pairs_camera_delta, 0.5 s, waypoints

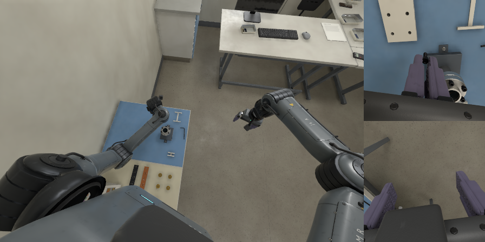R 373 12 738, 0 33 94, 88 45 -15, 94. L -151 -28 861, 0 31 95, 92 37 -12, 9. Base. Camera 934, 0 -33 -94

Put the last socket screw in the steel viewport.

R: position x=+0 y=+0 z=+0 rotation rx=+0.0 ry=+0.1 rz=+0.0 | L: position x=+23 y=+94 z=-58 rotation rx=-1.2 ry=-3.6 rz=-11.0 grip=-9 | base forward=+0 left=+0 turn_left=+0.0
